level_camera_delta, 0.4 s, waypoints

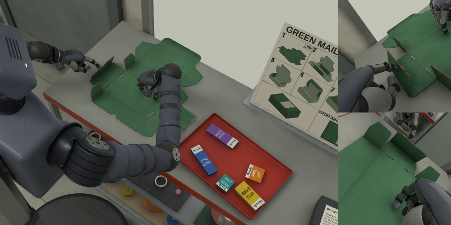R -74 1353 1006, 1 100 1, -77 0 64, 28, tips 14 13 124, 16 70 124, 6 43 73, -10 40 64, -21 40 58. L -334 1327 1082, 17 98 -8, -73 7 -68, 0, tips 33 -78 95, 39 -115 118, 5 -40 64, -10 -38 59, -22 -37 54. Base. Camera 1370, 0 83 56, 100 -1 0

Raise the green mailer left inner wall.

R499519498499500501503t502501501i499509501m500500499r500500500l501500499 L464499537502529503500t500500500i495511505m500500500r500500500l500500501
